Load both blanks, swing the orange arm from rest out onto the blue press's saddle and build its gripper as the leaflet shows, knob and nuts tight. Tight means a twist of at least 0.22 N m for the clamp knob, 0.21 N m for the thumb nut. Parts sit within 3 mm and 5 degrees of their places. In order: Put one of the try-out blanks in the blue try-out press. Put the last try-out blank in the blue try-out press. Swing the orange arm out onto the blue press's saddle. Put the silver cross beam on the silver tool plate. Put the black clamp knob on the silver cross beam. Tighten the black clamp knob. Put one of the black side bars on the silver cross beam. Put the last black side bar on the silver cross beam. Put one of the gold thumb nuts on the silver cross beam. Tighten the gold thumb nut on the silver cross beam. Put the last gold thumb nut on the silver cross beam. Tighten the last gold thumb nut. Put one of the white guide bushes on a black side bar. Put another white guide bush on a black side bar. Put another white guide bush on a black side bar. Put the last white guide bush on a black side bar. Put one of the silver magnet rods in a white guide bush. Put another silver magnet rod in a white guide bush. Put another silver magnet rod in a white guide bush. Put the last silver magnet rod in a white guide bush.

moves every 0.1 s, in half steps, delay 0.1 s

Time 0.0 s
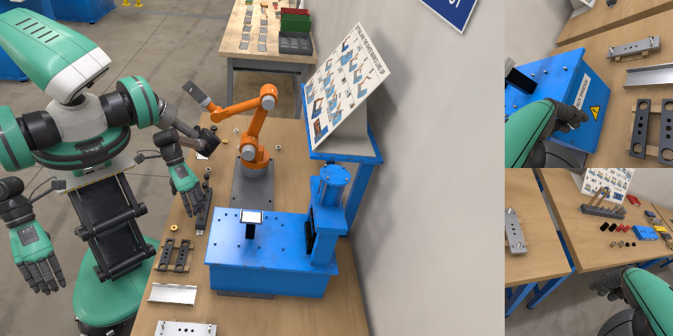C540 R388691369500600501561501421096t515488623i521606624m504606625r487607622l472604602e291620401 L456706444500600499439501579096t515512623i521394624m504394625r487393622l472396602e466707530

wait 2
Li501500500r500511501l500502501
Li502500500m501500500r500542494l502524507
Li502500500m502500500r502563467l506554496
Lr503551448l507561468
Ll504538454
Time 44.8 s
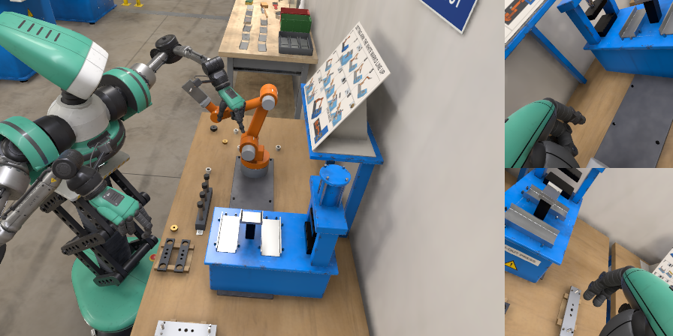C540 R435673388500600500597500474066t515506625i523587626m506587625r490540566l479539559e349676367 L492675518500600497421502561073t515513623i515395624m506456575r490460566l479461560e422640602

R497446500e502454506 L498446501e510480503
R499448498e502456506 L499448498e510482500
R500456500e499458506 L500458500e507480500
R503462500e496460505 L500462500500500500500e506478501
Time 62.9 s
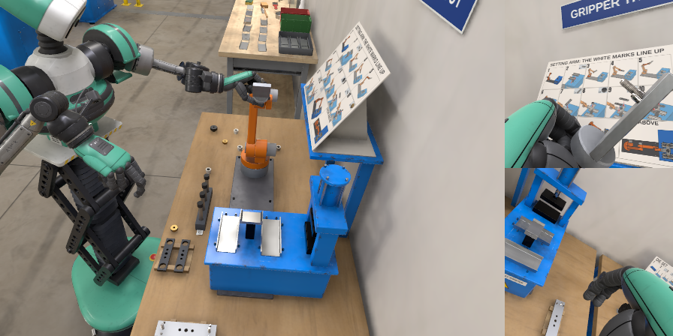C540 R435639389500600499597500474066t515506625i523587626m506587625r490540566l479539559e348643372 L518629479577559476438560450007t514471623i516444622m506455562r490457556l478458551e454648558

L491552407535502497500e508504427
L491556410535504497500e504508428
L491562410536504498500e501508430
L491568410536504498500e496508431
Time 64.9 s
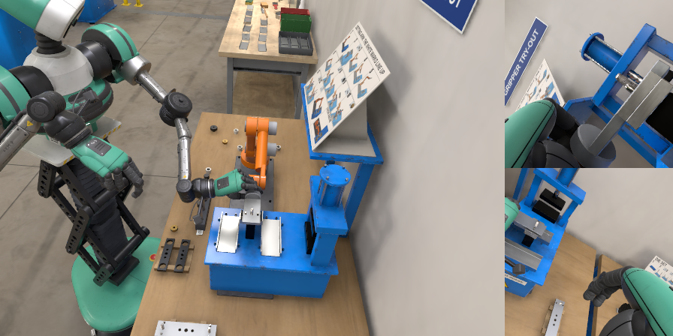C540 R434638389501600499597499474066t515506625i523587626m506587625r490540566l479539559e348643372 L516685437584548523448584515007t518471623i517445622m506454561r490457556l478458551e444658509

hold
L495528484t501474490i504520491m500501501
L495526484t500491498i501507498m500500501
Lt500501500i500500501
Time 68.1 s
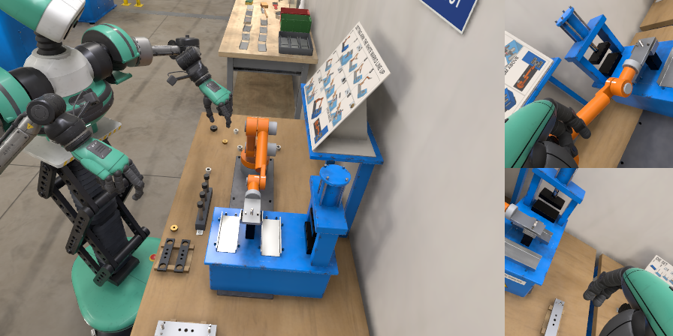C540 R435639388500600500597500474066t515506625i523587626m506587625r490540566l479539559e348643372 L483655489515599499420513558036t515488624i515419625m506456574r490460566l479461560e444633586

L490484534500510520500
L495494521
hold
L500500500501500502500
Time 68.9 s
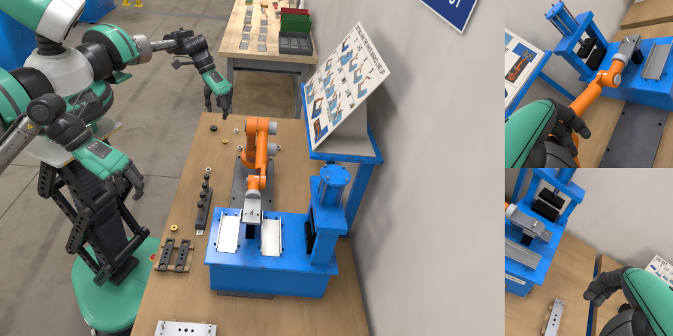C540 R435639388500600500597500474066t515506625i523587626m506587625r490540566l479539559e348643372 L480651497501600500423501564036t515488624i515419625m506456574r490460566l479461560e439628592

B509485514
B516475523
B522466531
B527458539
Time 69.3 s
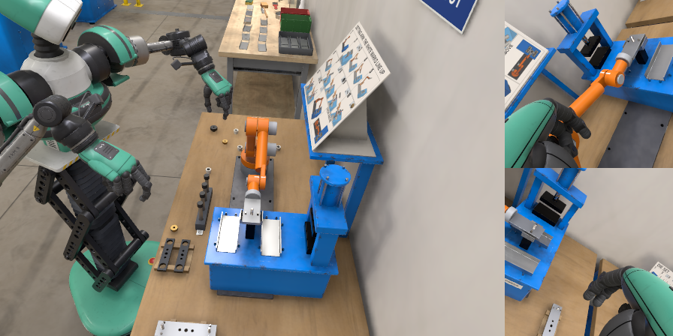C540 R440638385501600499598499479066t515506625i523587626m506587625r490540566l479539559e353643364 L480651496501600499420502560036t515488624i515419625m506456574r490460566l479461560e436628588

B531452545
B534449549
B536447551
B536448551
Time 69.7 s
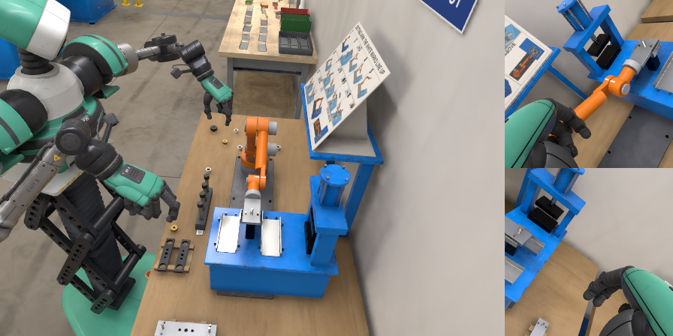C540 R456639371501600500600499491066t515506625i523587626m506587625r490540566l479539559e373643341 L482651486501600500414501550036t515488624i515419625m506456574r490460566l479461560e426628573

B534450549
B530454545
B526460538
B521468530
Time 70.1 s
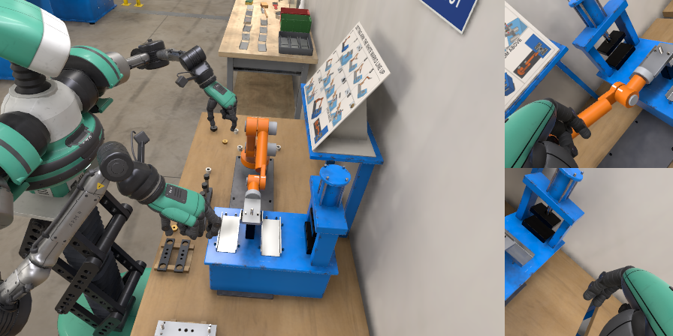C540 R479639359500600500600500507066t515506625i523587626m506587625r490540566l479539559e400643318 L487651477501600500407501536036t515488624i515419625m506456574r490460566l479461560e417628556

L496500508 B514477522
B507487512
hold
hold
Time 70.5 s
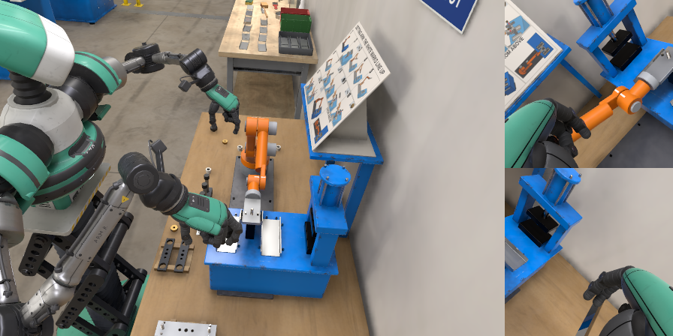C540 R487639356500600500599500513066t515506625i523587626m506587625r490540566l479539559e413643309 L488651474501600500405501531036t515488624i515419625m506456574r490460566l479461560e414628548

hold
hold
hold
hold
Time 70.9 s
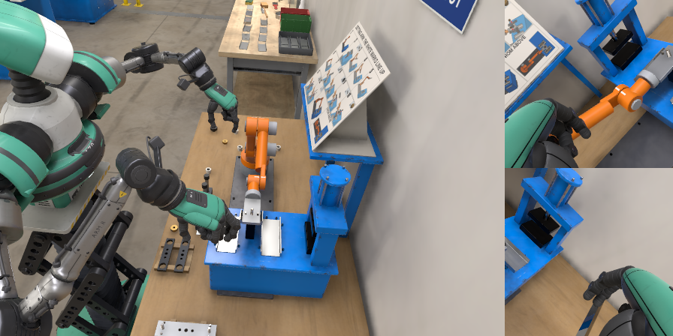C540 R486639358501600500599499513066t515506625i523587626m506587625r490540566l479539559e413643309 L488651475501600500405501531036t515488624i515419625m506456574r490460566l479461560e414628548

hold
hold
hold
hold
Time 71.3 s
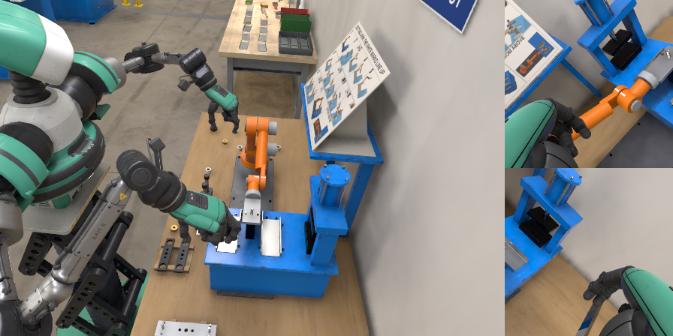C540 R487639357500600500599500512066t515506625i523587626m506587625r490540566l479539559e413643309 L488651475501600500405501531036t515488624i515419625m506456574r490460566l479461560e414628548

R502506499 L502504499e503510498
R502520499e504522502 L502518499e505530496
R502536499e507542502 L500538500e508554497
R500548500e507554502 L500550500e508568497
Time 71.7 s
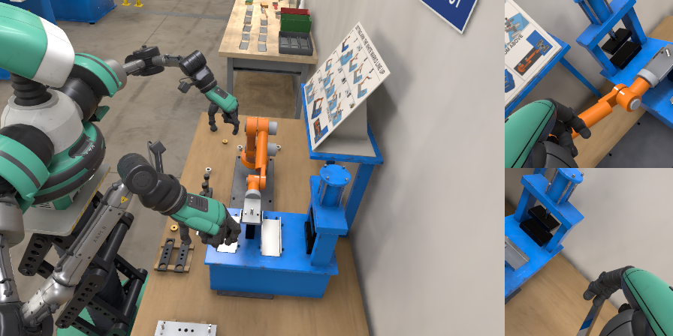C540 R487642357500600500599500512066t515506625i523587626m506587625r490540566l479539559e413645309 L488654475501600500405501531036t515488624i515419625m506456574r490460566l479461560e415631548

R500550500e506556501 L500550500e508568497
R500544500e507550502 L500544500e508562497
R498534501e511544502 L499534498e509558496
R498518501e508528501 L497518500e511542495
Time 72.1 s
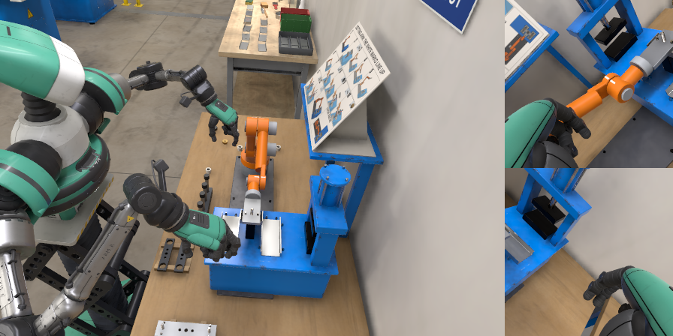C540 R487653357500600500599500512066t515506625i523587626m506587625r490540566l479539559e413657309 L488665475501600500405501531036t515488624i515419625m506456574r490460566l479461560e416645547

R497502500 L498504501e506522495
hold
R498500501
hold
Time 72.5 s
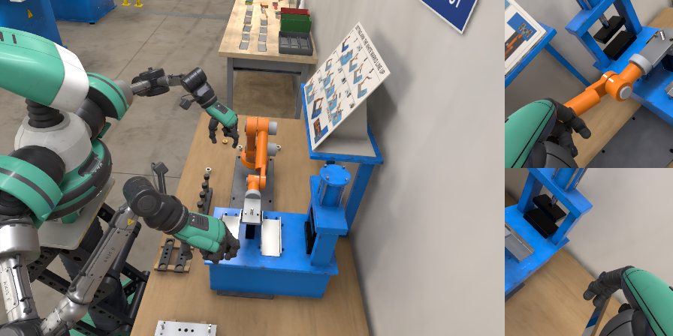C540 R487654357501600500599499512066t515506625i523587626m506587625r490540566l479539559e415660309 L488666475501600500405501531036t515488624i515419625m506456574r490460566l479461560e417651546

hold
R484528482500488500500t500504500i500497500m500495500
R468558464500476500500 L500500500
R460570455500470500500t500504500i500497500m500495500
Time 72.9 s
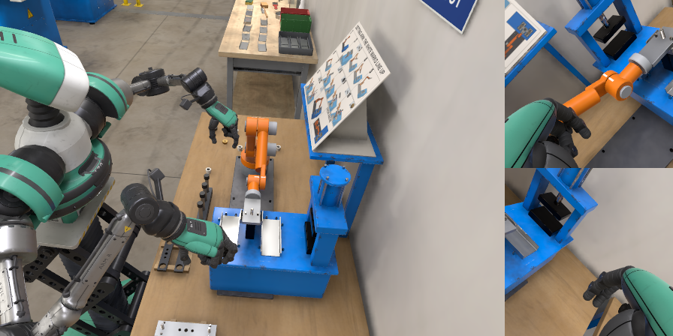C540 R485658355500600500598500518062t515508625i523585626m506585625r490540566l479539559e411661308 L488666475501600500405501531036t515488624i515419625m506456574r490460566l479461560e417651546

R459570458500470500500t500504500i500496500m500496500e392494468
R463570470500468500500t500504500
R469570488498464501500i500496500
R479568508498462501500t500504500m500497500
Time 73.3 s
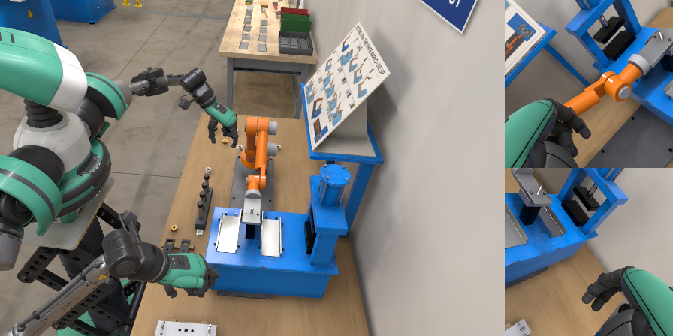C540 R476673347501600500591499541053t515513625i523581626m506580625r490540566l479539559e389661301 L487666475501600500405501531036t515488624i515419625m506456574r490460566l479461560e417651546

R486562528500462503500t500499500i500500499m500499500
R495552551500464503500t499500500i500499500
R503544572500464500500m500501500
R510540587500464500500
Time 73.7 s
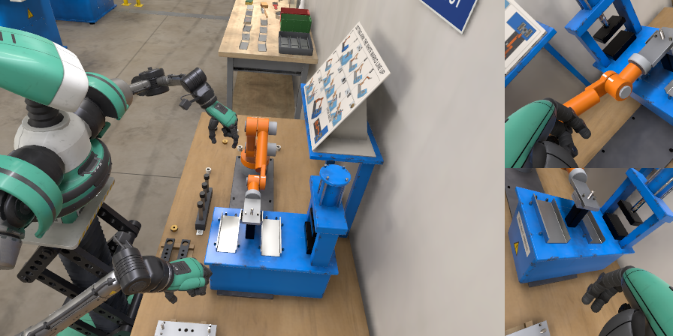C540 R474686355500600500576500565051t515514625i523580625m506579625r490540566l479539559e386667303 L488666475501600500405501530036t515488624i515419625m506456574r490460566l479461560e417651546

R513538592500464500500
R511540576500462500500
R505548554500462500500
R498558524500464500500
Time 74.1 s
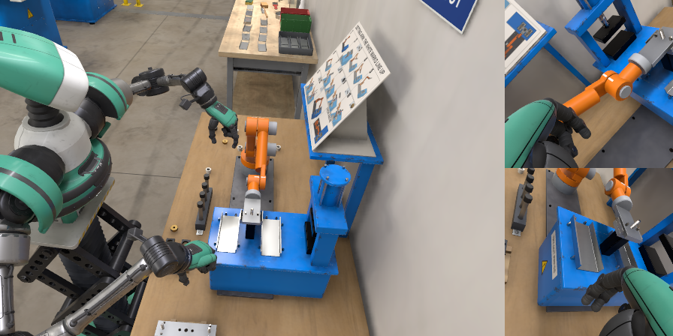C540 R476695372500600499554500584051t515514625i523579626m506579625r490540566l479539559e397674309 L488666475501600500405501531036t515488624i515419625m506456574r490460566l479461560e417651546

R490566497503464500500
R481574471503464500500
R478578449500464500500
R477580438499464498500
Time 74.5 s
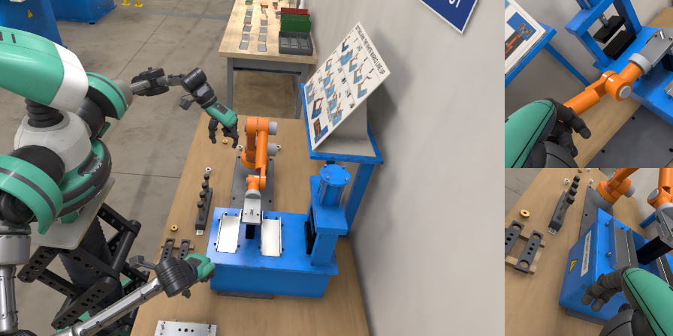C540 R473710370500600500529500596051t515514625i523579626m506579625r490540566l479539559e397678311 L488666475501600500405501531036t515488624i515419625m506456574r490460566l479461560e417651546

R476582433500466500500
R479576448498474501500
R489566471498484501500
R495542489
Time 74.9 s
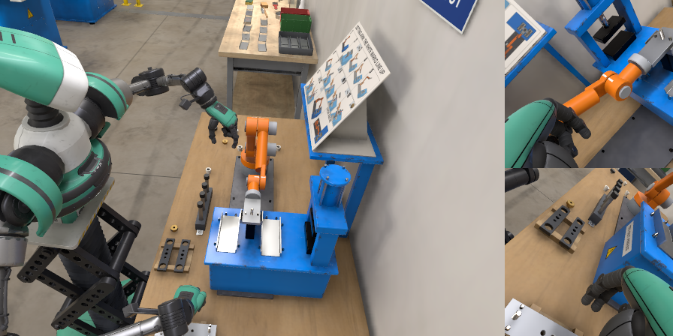C540 R469727358500600500508500600051t515514625i523579626m506579625r490540566l479539559e391678310 L488666475501600500405501531036t515488624i515419625m506456574r490460566l479461560e417651546

R499516498
R500502500
hold
R500500500
R501516502
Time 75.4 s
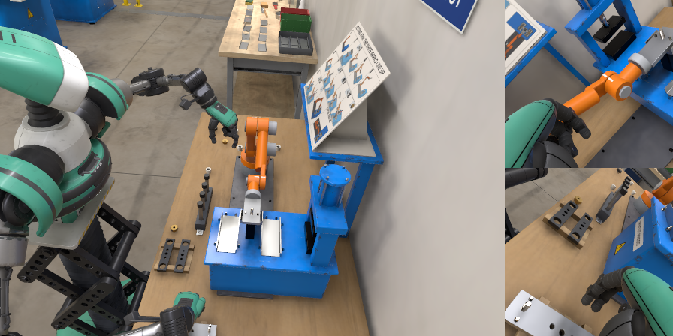C540 R468730358499600500506500600051t515514625i523579626m506579625r490540566l479539559e391679311 L488666475501600500405501531036t515488624i515419625m506456574r490460566l479461560e417651546

R502540503499498498500
R504554505
R504556505
R501548502
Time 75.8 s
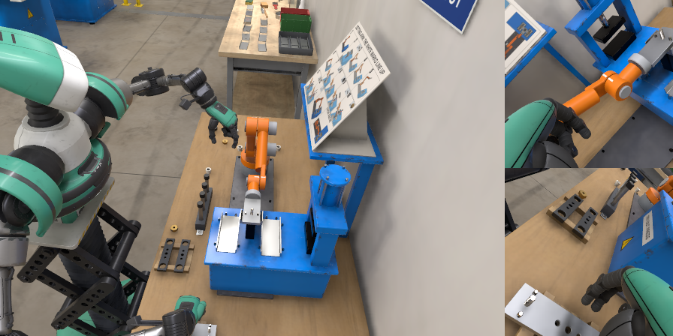C540 R469738358500600500505500600051t515514625i523579626m506579625r490540566l479539559e391682313 L488666475501600500405501531036t515488624i515419625m506456574r490460566l479461560e417651546

R500536500
R500520500
hold
R500500500
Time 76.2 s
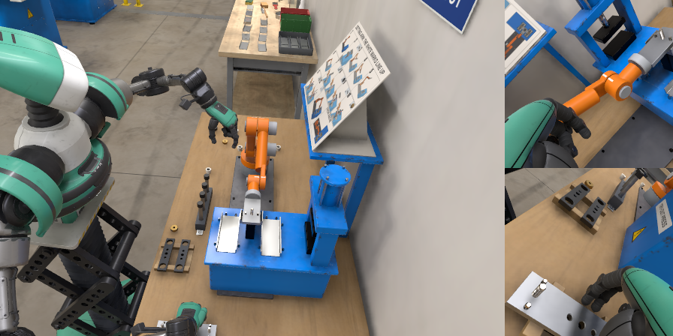C540 R469746358500600500505500600051t515514625i523579626m506579625r490540566l479539559e392684315 L488666475501600500405501531036t515488624i515419625m506456574r490460566l479461560e417651546

hold
Rt500501500i500499500m500499500
R500500500t500507500i500493500m500493500
R500502500t500512500i500488500m500488500
R500504500503502500500t500512500i500492500m500489500
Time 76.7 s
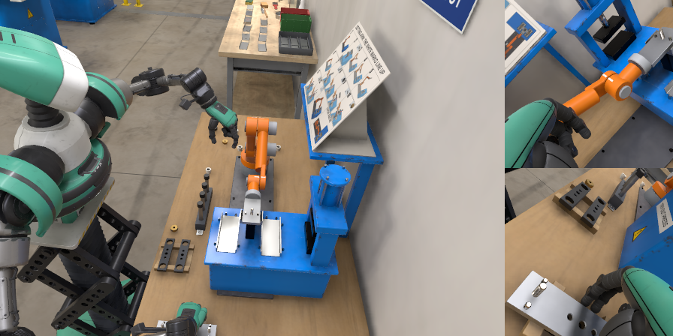C540 R469746358500600499506501600043t515517625i523575626m506575626r490540566l479539559e392685315 L488666475501600500405501531036t515488624i515419625m506456574r490460566l479461560e417651546

Rt501502499i500497499m500499499
R499502498500500500500t502519496i499491498m500493497r500501498l500501499
Rt503533490i498484496m499486494r500500497l501500497
Rt504541486i498480494m499481493
Rt504539486r500500497l501501497
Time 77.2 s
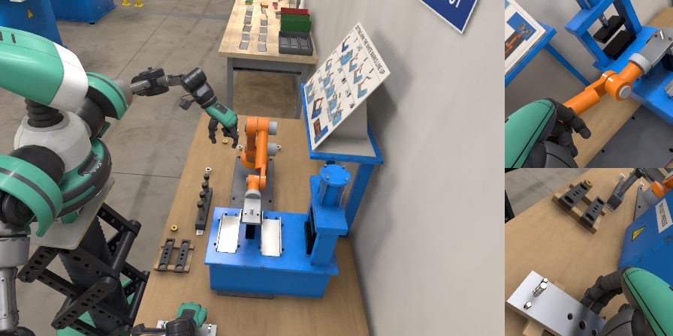C540 R469746358500600500506500600039t515519624i523572626m506573625r490540564l479539558e391685315 L488666475501600500405501531036t515488624i515419625m506456574r490460566l479461560e417651546

R498498501t505540485i498478493m499480492r500500497l501501497
R500492500
R501466502r500500497l500500498
R506432505
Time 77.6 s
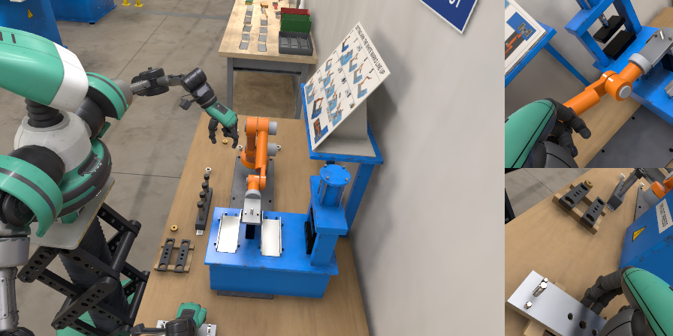C540 R469746358500600500506500600038t515520624i524572626m506572625r490540561l479540555e391685315 L488666475501600500405501531036t515488624i515419625m506456574r490460566l479461560e417651546

R518410514m500480493r500501497l500500498
R531400525
R539400533t504539486i498479494m500481493r500501498l500501498
R544402537
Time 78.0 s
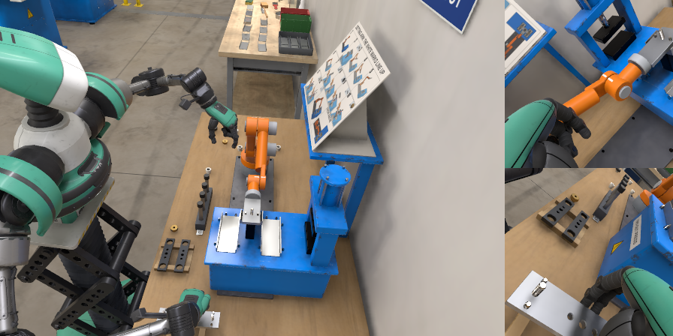C540 R472732360500600500506500600038t515520624i524572626m506572625r490540558l479540553e395681313 L488666475501600500405501531036t515488624i515419625m506456574r490460566l479461560e417651546

R547404537t504538487r500501499
R547404540
R546408548t504536488i498480495m499482494r499501499l500501500
R546412556i498481495r499501499
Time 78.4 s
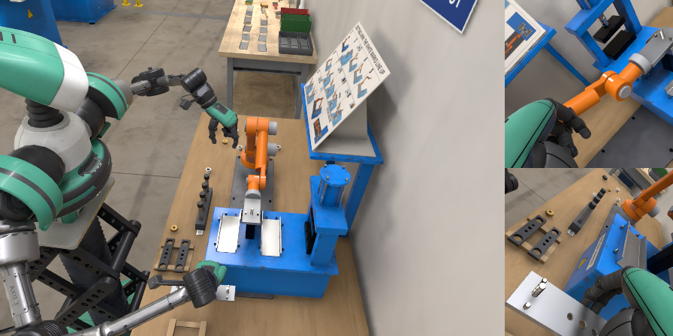C540 R483708370500600500506500600038t515519625i524572626m507572625r490542557l478541551e409679317 L488666475501600500405501531036t515488624i515419625m506456574r490460566l479461560e417651546

R548418562
R549422566t503535489m499482494r500501499
R548428572t503534489m498483494
R547432577
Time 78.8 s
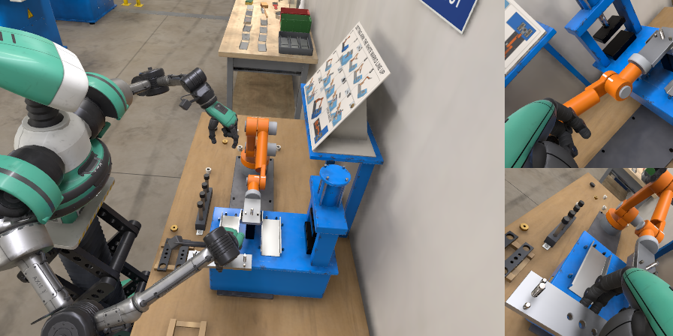C540 R493690383500600500506500600038t515520625i524572626m507573625r490542556l478542551e426675327 L488666475501600500405501531036t515488624i515419625m506456574r490460566l479461560e417651546

R546434580502500499500
R546436580
R545438581
R545440581
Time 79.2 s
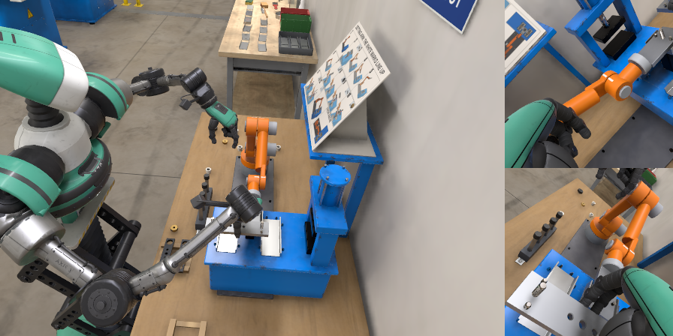C540 R503676400500600500506500600038t515520624i524572626m506573625r490543556l478542551e441666341 L488666475501600500405501530036t515488624i515419625m506456574r490460566l479461560e417651546

R537468564
R525506541
R511520519
R504510505
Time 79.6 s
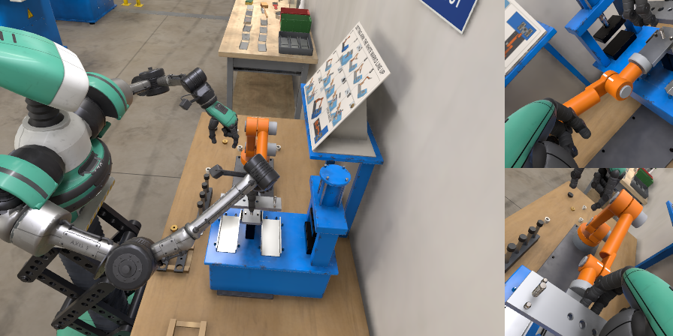C540 R511670414500600500506500600038t515520624i524572626m506573625r490543556l478542551e448658353 L488666475501600500405501531036t515488624i515419625m506456574r490460566l479461560e417651546

hold
hold
R499514498502500499500
R499526498503500500500
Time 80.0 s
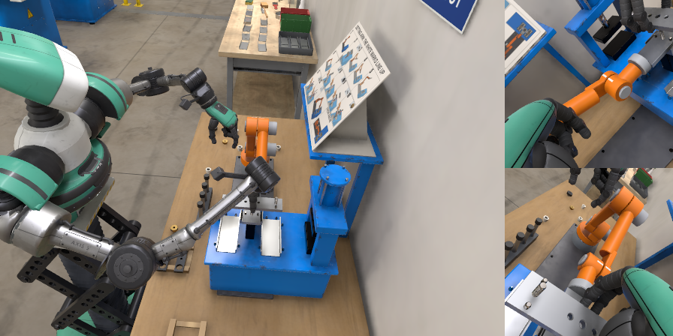C540 R512671414500600500506500600038t515520624i524572626m506573625r490543556l478542551e448658354 L488666475501600500405501531036t515488624i515419625m506456574r490460566l479461560e417651546

R502524499
R503512500
R501508502
R500506503
